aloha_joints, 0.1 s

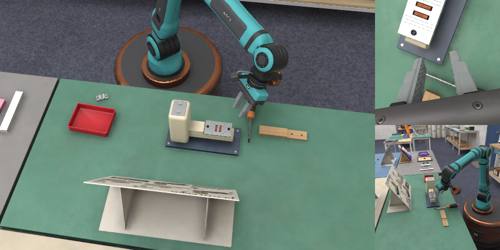R joints -40 12 85 -26 84 -78, 668 389 123, 27 -34 -90, -85 -53 -5, 33. Camera 1518 351 1295, -54 -9 -83, -14 99 -2
[-0.703, 0.206, 1.491, -0.447, 1.470, -1.363, 0.30]

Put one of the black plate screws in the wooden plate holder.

[-0.648, 0.227, 1.450, -0.327, 1.485, -1.280, 0.26]
